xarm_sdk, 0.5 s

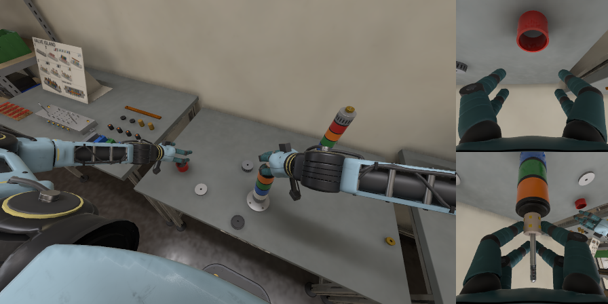R 462 44 283, 51 45 -74, -66 75 0, 19, tips 18 -17 131, 19 18 131, -19 6 130, -19 -5 130. L 478 430 111, 69 -7 -72, 9 100 0, 80, tips 18 48 131, 19 -48 131, -19 -48 131, -19 48 131. Base. Camera 123 33 712, 57 26 -78, 41 -91 0
right.set_servo_cartesian([461.6, 43.8, 283.1, -179.8, 42.6, -138.4])
right.set_gripper_position(143)
right.move_thumb(18.0, -16.5, 131.4)
right.move_index(18.6, 18.5, 130.5)
right.move_middle(-18.6, 5.6, 130.1)
right.move_ring(-18.6, -5.2, 130.0)
left.set_servo_cartesian([478.1, 430.1, 110.6, -179.9, 44.1, 174.7])
left.set_gripper_position(609)
left.move_thumb(18.1, 48.3, 131.3)
left.move_index(18.6, -47.9, 131.5)
left.move_middle(-18.6, -47.9, 131.1)
left.move_ring(-18.6, 47.8, 131.4)
base.move(0.0, 0.0, 0.0)

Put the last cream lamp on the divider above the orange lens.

right.set_servo_cartesian([462.4, 43.5, 276.9, -179.8, 42.6, -138.4])
right.set_gripper_position(31)
right.move_thumb(18.1, -3.9, 126.9)
right.move_index(19.6, -2.5, 121.5)
right.move_middle(-18.6, -10.8, 121.4)
right.move_ring(-18.6, 10.9, 121.5)
left.set_servo_cartesian([478.2, 430.0, 110.5, -179.9, 44.1, 174.7])
left.set_gripper_position(614)
left.move_thumb(18.1, 48.5, 131.3)
left.move_index(18.6, -48.3, 131.4)
left.move_middle(-18.6, -47.3, 131.5)
left.move_ring(-18.6, 48.0, 131.7)
base.move(0.0, -0.1, 0.0)
